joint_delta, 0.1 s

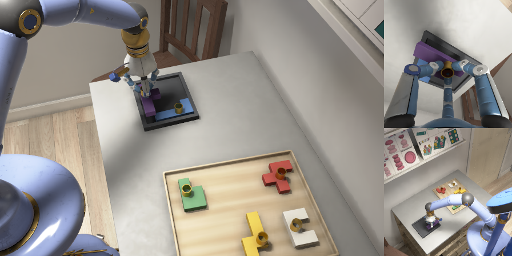R joints -43 36 -1 92 0 52 -51, 436 339 93, 1 -1 -100, -6 100 -1, 19, tips 0 -18 144, 14 8 144, -16 9 144. Torso joints 543. Base. Camera 393 -410 864, 15 59 -79, 97 -24 1

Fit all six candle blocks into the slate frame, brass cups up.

R485512482507517478490486t500511495i485492492m515492492
